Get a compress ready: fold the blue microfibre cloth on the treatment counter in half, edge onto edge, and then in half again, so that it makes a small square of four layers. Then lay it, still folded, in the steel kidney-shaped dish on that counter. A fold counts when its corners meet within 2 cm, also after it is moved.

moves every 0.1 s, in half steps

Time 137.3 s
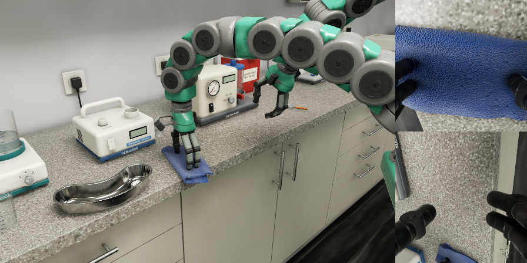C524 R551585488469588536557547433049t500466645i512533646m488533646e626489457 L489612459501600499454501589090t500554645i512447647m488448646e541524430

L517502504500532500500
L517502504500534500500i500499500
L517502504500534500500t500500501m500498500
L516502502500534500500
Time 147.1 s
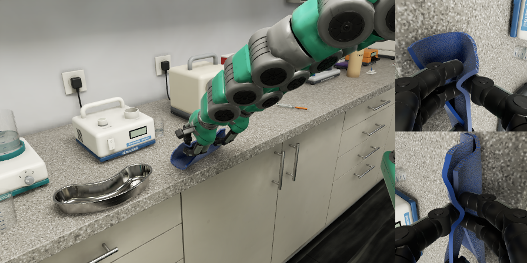C524 R511600468452577543557564449000t500492646i512506648m488504647e597513434 L493600453465576554459436565000t500508646i512494648m488495647e559509387

R465480531491498493500 L467482532491500493500
R468482529493500492500 L470482529492500495500
R477486524495500493500 L475482525492500497500
R485492512497500497500 L486492514
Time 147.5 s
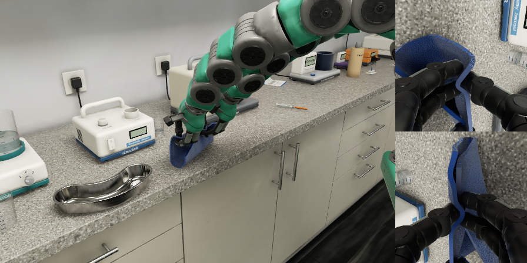C524 R504597473457581539561558446000t500492646i512506648m488504647e590509445 L487596459468581549457442569000t500508646i512494648m488495647e556507399

hold
L500500500
hold
hold
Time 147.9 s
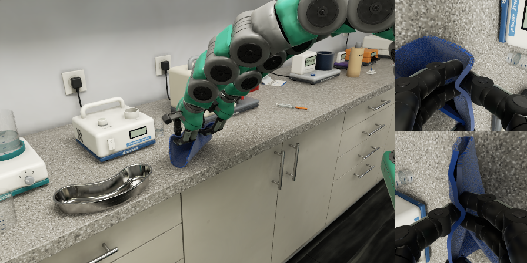C524 R504596474457582538561558445000t500492646i512506648m488504647e589509446 L486596459469581549456442569000t500508646i512494648m488495647e556507400

hold
hold
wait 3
R503502497 L501502497
R513508484503500503500 L508506488503500501500
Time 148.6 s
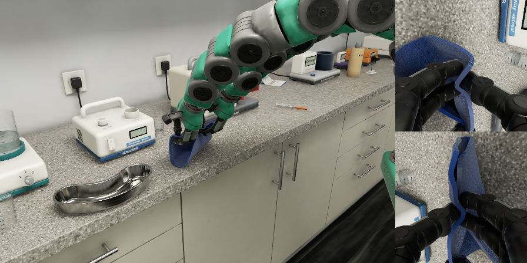C524 R504596474457582538561558445000t500492646i512506648m488504647e589509446 L486596459469581549456442569000t500508646i512494648m488495647e556507400

R523516472507500506500 L518512476506500504500
R531522464508500510500 L525516469508500505500
R532524462508500510500 L526520468508500505500
R534526465509500507500 L525516469508500505500
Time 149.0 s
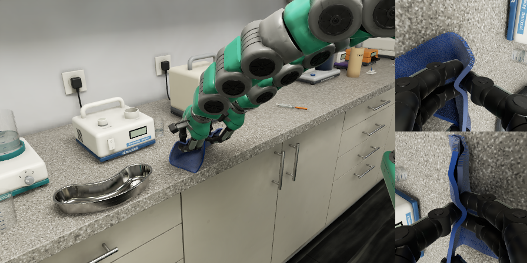C524 R510601467452577543557564449000t500492646i512506648m488504647e596513435 L490599454466578553458437566000t500508646i512494648m488495647e558508389

R528524466507498508500 L527518470508500505500
R526524473507500508500 L522518474508500505500
R521522481507500506500 L517522478508502503500
R516522481507500506500 L514520482508502503500
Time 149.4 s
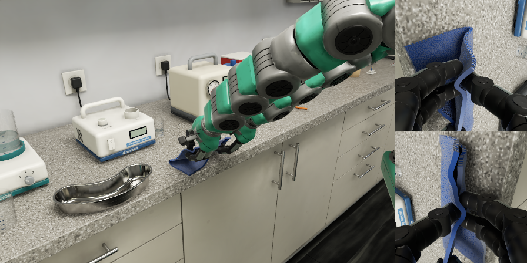C524 R514605462448572546554570452000t500492646i512506648m488504647e603520423 L495603449464573557461432562000t500508646i512494648m488495647e559513377

R514522482505500507500 L509518484508500505500
R513524484505500507500 L509520486508500505500
R514524486506500504500 L512522487508500505500
R514524486506500504500 L510520487508500505500
